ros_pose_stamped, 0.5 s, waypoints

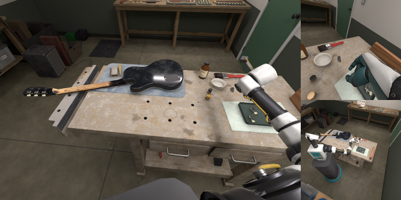R 441 -674 143, 34 6 -94, 17 -99 0, 7, tips 15 31 124, 16 63 125, 6 44 75, -10 40 66, -21 39 59. Base. Head -18 48. Camera 65 -33 662, 64 -20 -74, -31 -95 -1
pose: {position: {x: 0.4410, y: -0.6740, z: 0.1430}, orientation: {x: -0.981, y: -0.083, z: -0.173, w: 0.014}}
gripper: {position: 0.0070}
thumb: {thumb_x: 0.0152, thumb_y: 0.0311, thumb_z: 0.1241}
index: {index_x: 0.0157, index_y: 0.0626, index_z: 0.1250}
middle: {middle_x: 0.0060, middle_y: 0.0435, middle_z: 0.0746}
ring: {ring_x: -0.0096, ring_y: 0.0404, ring_z: 0.0658}
little: {little_x: -0.0211, little_y: 0.0391, little_z: 0.0594}
base: {forward: 0.0000, left: 0.0000, turn_left: 0.000}
head: {pan: -0.312, tilt: 0.836}

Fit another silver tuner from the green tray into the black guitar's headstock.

pose: {position: {x: 0.4401, y: -0.6736, z: 0.1437}, orientation: {x: -0.982, y: -0.083, z: -0.172, w: 0.014}}
gripper: {position: 0.0074}
thumb: {thumb_x: 0.0154, thumb_y: 0.0305, thumb_z: 0.1241}
index: {index_x: 0.0155, index_y: 0.0632, index_z: 0.1250}
middle: {middle_x: 0.0058, middle_y: 0.0434, middle_z: 0.0741}
ring: {ring_x: -0.0097, ring_y: 0.0402, ring_z: 0.0660}
little: {little_x: -0.0210, little_y: 0.0391, little_z: 0.0595}
base: {forward: -0.0363, left: -0.0336, turn_left: -0.102}
